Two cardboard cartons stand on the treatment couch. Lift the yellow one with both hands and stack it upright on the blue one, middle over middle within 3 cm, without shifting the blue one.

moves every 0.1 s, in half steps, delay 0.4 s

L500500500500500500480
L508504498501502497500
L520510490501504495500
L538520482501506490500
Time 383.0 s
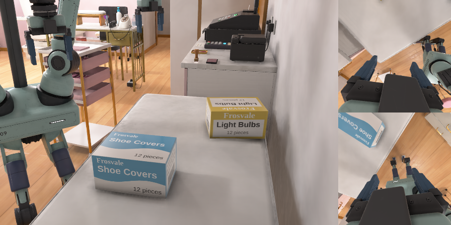C522 R413553480500600500417500445094e340503495 L479547596500600500416500445094e406496582

L556528473503508486500
L577538465505512481500
L595546457506516475500
L608552451507518473500
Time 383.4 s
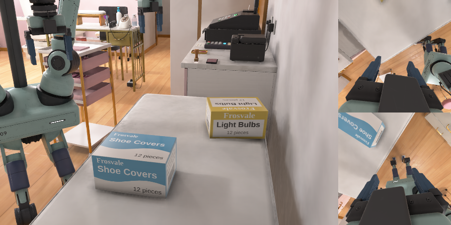C522 R413553480500600500416500445094e340503495 L481548595502600500416502446074e406496582

L613554448508520470500
L615554447508520470500
L615554447506520468500
L616554444506520468500
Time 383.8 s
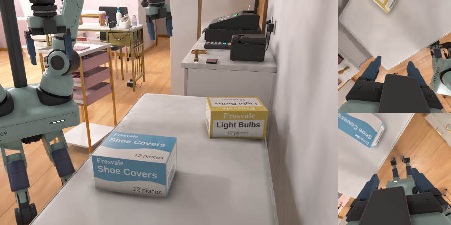C522 R413553480500600500416500445094e340503495 L494554590513599503413513453074e411497581

L616552444506520468500
L616552444506520468500
L615552447506518468500
L614552445508518467500
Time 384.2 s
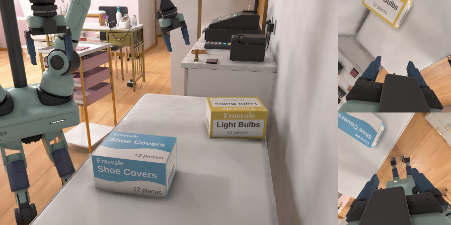C522 R413553480500600500416500445094e340503495 L513563581529595504412529463074e420500579

L614552445508518467500
L616552444506520468500
L616552444508520470500
L616550444508520470500
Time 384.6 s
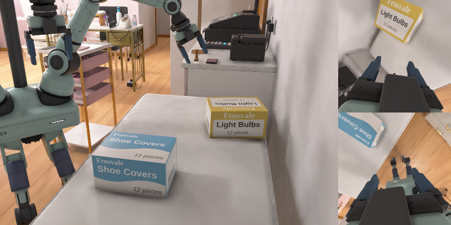C522 R413553480500600500416500445094e340503495 L529571574544590504414543473074e430505576

L614550445506520468500
L614550445506520468500
L613550448506520468500
L607548449508518470500
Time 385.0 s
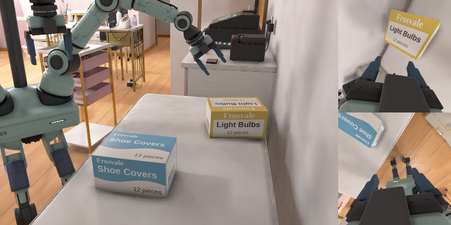C522 R413553480500600500416500445094e340503495 L551581563561579502422560486074e442513571

L594542455507516473500
L574534465505512478500
L556524473504510484500
L538514482503506489500
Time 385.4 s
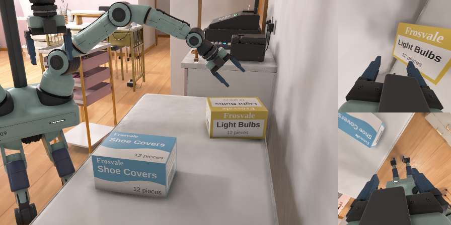C522 R413553480500600500416500445094e340503495 L570589554573568497432573497074e454526566

hold
L508502498
hold
hold
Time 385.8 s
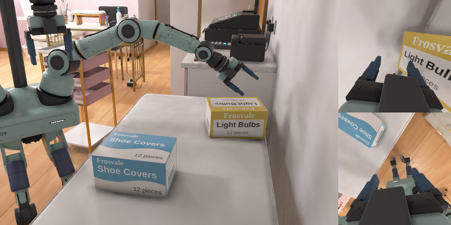C522 R413553480500600500416500445094e340503495 L582595548580559494441581504074e462541563

L501502502
L500516500
L500534500
L500544500
L500544500
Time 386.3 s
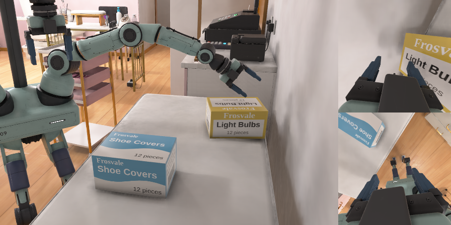C522 R413553480500600500416500445094e340503495 L584596548581558493443582505074e464545563

L500534500
L500524500
L500514500
L500514500
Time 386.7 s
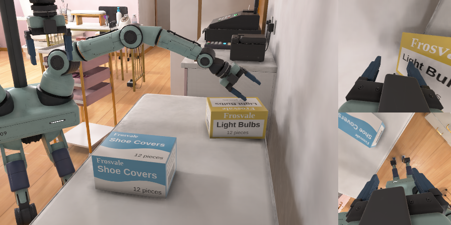C522 R413553480500600500416500445094e340503495 L584601548581558493443582505074e464546562

L495514499
L486514499500502500500
L472514500
L456514501
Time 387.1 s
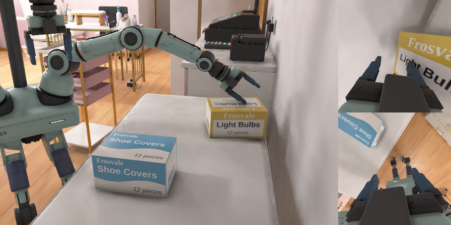C522 R412553480500600500416500445094e340503495 L584603548582557493443582505073e465548562

L444514503500502504500
L438514505
L433514505500504504500
L428514504
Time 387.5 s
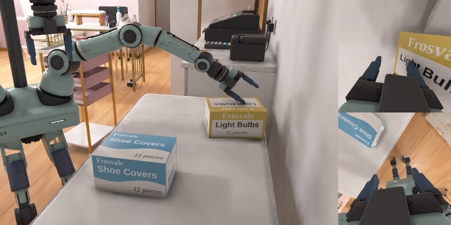C522 R413553480500600500416500445094e340503495 L581603548583556493444583505072e464545562

L428514504501504502500
L428514504
L428514504
L429514506500502504500
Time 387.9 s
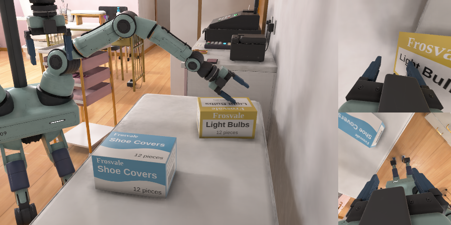C522 R413553480500600500416500445094e340503495 L572603548582556491444583506072e459535560

L427514507500504504500
L429514506
L428514504
L428514504502502503500
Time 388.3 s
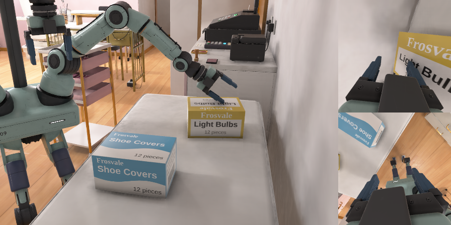C522 R412553480500600500416500445094e340503495 L560603548582556490445583507072e453526558

L428514504502504503500
L428514504
L428514504499504503500
L430514505
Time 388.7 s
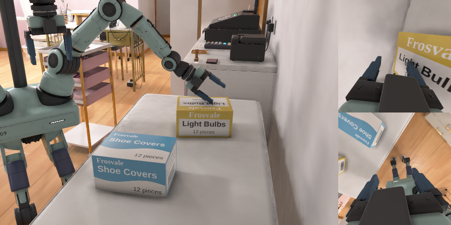C522 R412553480500600500416500445094e340503495 L548603549582556488444583508072e447519558

L439514504
L451514504502502503500
L469510502
L482504501
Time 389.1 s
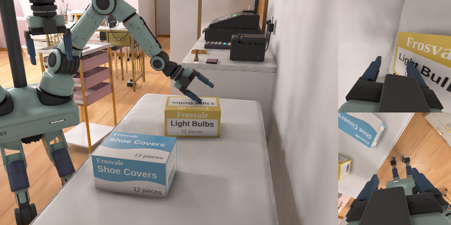C522 R412553480500600500416500445094e340503495 L537603550582556487444583509072e442514560

L493488500
L497476499
L497474499
hold
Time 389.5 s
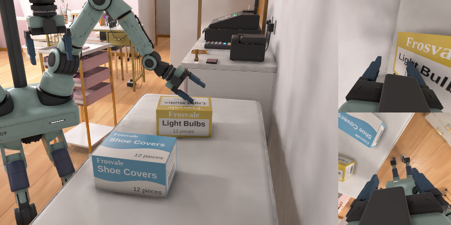C522 R412553480500600500416500445094e340503495 L530603550582556486445583510072e438510562

hold
hold
hold
hold
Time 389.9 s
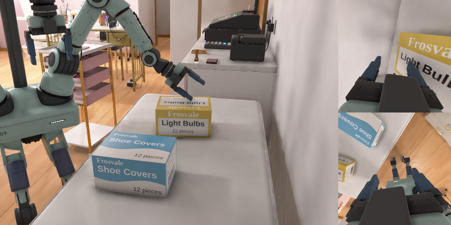C522 R413553480500600500416500445094e340503495 L529600550581557487444582510074e435508564

R509500504498498497480 L496494505497498502500
R520500507498494492500 L495488510491494505500
R538500512495488487500 L490478518485488507500
R550500517492484484500 L485472525480482510500
R566502521490480476500 L482466532475476513500
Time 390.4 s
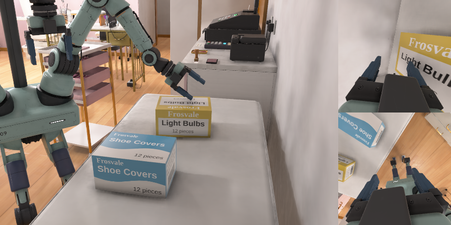C522 R413553480500600500416500445094e340503495 L529600550581557486444582510074e435508565

R578506525488478472500 L479464538472472515500
R585510528488474468500 L476464542468470517500
R587514529488474468500 L474468542465468516500
R589520531488472468500 L475474543465468516500
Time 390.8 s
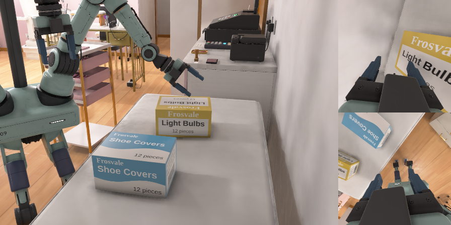C522 R419553482507600497420504440074e341503495 L527596553579559487440580499074e432506569

R589526531488474468500 L475480543466468518500
R589530531487474466500 L475484543466468518500
R589536531487474466500 L475488540466468518500
R589540531487472466500 L475494540467468515500
